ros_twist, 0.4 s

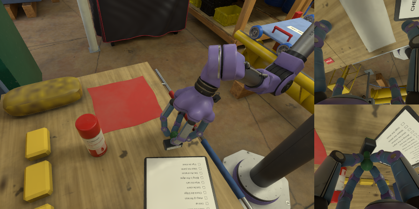R 728 -198 108, 42 5 -91, 55 78 30, 28, tips 0 -24 179, 25 0 179, 0 24 179, -23 0 179. L 756 277 177, -2 13 -99, 24 -96 -13, 195, tips 0 110 179, 110 0 179, 0 -110 179, -110 0 179. Camera 940 45 616, -33 -57 -75, -89 46 4

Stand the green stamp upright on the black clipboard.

right_twist: {linear: {x: 0.057, y: 0.148, z: 0.027}, angular: {x: 0.01, y: 0.00, z: 0.63}}
right_gripper: {position: 0.013}
right_thumb: {thumb_x: 0.000, thumb_y: 0.000, thumb_z: 0.000}
right_index: {index_x: 0.000, index_y: 0.000, index_z: 0.000}
right_middle: {middle_x: 0.000, middle_y: 0.000, middle_z: 0.000}
right_ring: {ring_x: 0.000, ring_y: 0.000, ring_z: 0.000}
left_twist: {linear: {x: 0.000, y: 0.000, z: 0.000}, angular: {x: 0.00, y: 0.00, z: 0.00}}
left_gripper: {position: 0.195}
left_thumb: {thumb_x: 0.000, thumb_y: 0.000, thumb_z: 0.000}
left_index: {index_x: 0.000, index_y: 0.000, index_z: 0.000}
left_middle: {middle_x: 0.000, middle_y: 0.000, middle_z: 0.000}
left_ring: {ring_x: 0.000, ring_y: 0.000, ring_z: 0.000}
